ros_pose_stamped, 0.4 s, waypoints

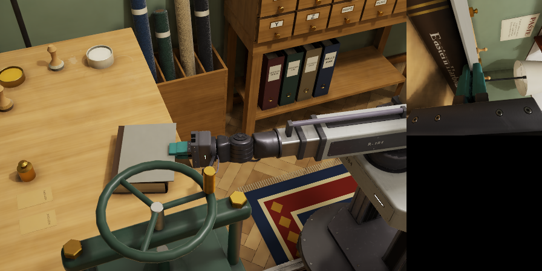R 680 -146 57, 94 -34 -5, 5 -2 100, 2. Base. Camera 897 675 1024, -24 -64 -73, -94 35 0
pose: {position: {x: 0.6797, y: -0.1458, z: 0.0571}, orientation: {x: 0.594, y: 0.416, z: 0.394, w: 0.564}}
gripper: {position: 0.0019}
base: {forward: 0.0000, left: 0.0000, turn_left: 0.000}

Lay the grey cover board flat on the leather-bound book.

pose: {position: {x: 0.6795, y: -0.1461, z: 0.0575}, orientation: {x: 0.589, y: 0.417, z: 0.399, w: 0.565}}
gripper: {position: 0.0299}
base: {forward: -0.0002, left: 0.0000, turn_left: 0.000}
